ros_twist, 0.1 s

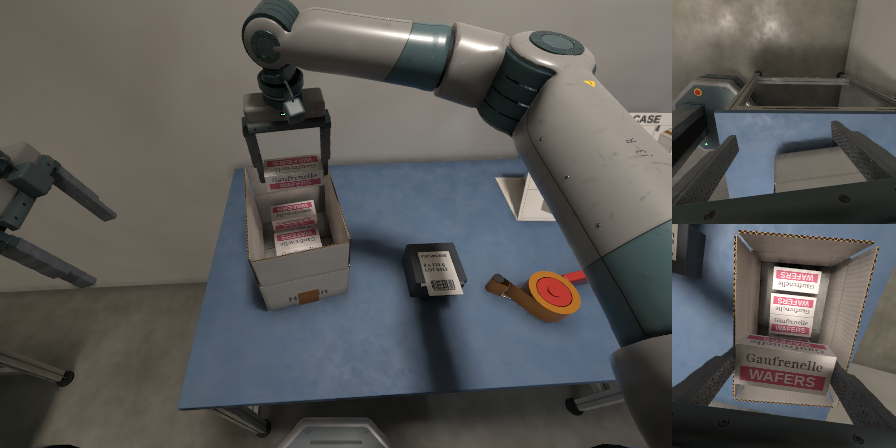R 610 90 1053, 8 1 -100, -18 98 0, 116. L 428 409 1047, 5 -20 -98, 97 22 0, 128. Base. Head 0 50. Camera 132 4 1458, 64 0 -77, 0 -100 0

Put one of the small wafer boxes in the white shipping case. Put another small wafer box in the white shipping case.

right_twist: {linear: {x: -0.001, y: 0.003, z: -0.226}, angular: {x: 0.00, y: 0.00, z: 0.00}}
right_gripper: {position: 0.111}
left_twist: {linear: {x: -0.002, y: 0.003, z: 0.000}, angular: {x: 0.00, y: 0.00, z: 0.00}}
left_gripper: {position: 0.128}
cmd_vel: {linear: {x: 0.000, y: 0.000}, angular: {z: 0.00}}
head: {pan: 0.00, tilt: 0.00}
